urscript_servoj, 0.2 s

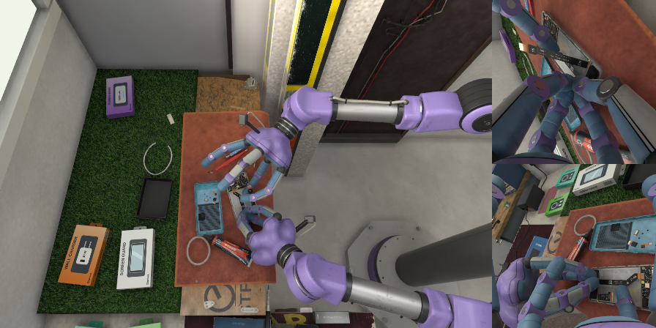R joints 38 -12 46 75 -64 117, 793 100 132, 43 82 -37, -17 -33 -93, 195, tips 0 -110 179, 109 0 179, 0 110 179, -30 0 179. L joints 18 1 71 59 -57 5, 754 135 29, 65 -50 -57, -75 -31 -58, 0, tips 0 7 179, 10 -1 180, 0 -9 179, -10 -1 180. Camera 707 372 891, 10 -41 -91, -96 -26 2
servoj([0.6634, -0.2067, 0.8031, 1.3156, -1.1239, 2.0354]) # right
rq_move(0) # right
set_thumb([0.000, -0.110, 0.179]) # right
set_index([0.109, 0.000, 0.179]) # right
set_middle([0.000, 0.110, 0.179]) # right
set_ring([-0.030, 0.000, 0.179]) # right
servoj([0.3069, 0.0218, 1.2432, 1.0279, -0.9955, 0.0824]) # left
rq_move(255) # left
set_thumb([0.000, 0.007, 0.179]) # left
set_index([0.010, -0.001, 0.180]) # left
set_middle([0.000, -0.009, 0.179]) # left
set_ring([-0.010, -0.001, 0.180]) # left

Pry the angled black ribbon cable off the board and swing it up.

servoj([0.6785, -0.2178, 0.7748, 1.2622, -1.0987, 2.0482]) # right
set_middle([0.000, 0.109, 0.179]) # right
servoj([0.3093, 0.0220, 1.2320, 1.0315, -0.9940, 0.0766]) # left
set_thumb([0.000, -0.023, 0.157]) # left
set_index([-0.033, 0.000, 0.144]) # left
set_middle([0.000, 0.033, 0.145]) # left
set_ring([0.033, 0.000, 0.145]) # left
